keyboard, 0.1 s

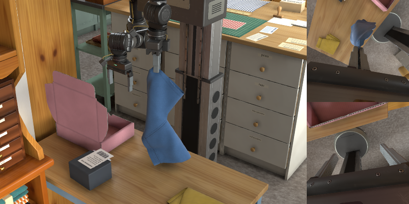R -151 941 1909, 0 100 0, -77 0 64, 110. L 11 698 1548, -1 100 0, 29 0 96, 3. Base. Camera 1109, 0 47 88, 100 0 0

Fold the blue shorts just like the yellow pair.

L> r12 e2 x3
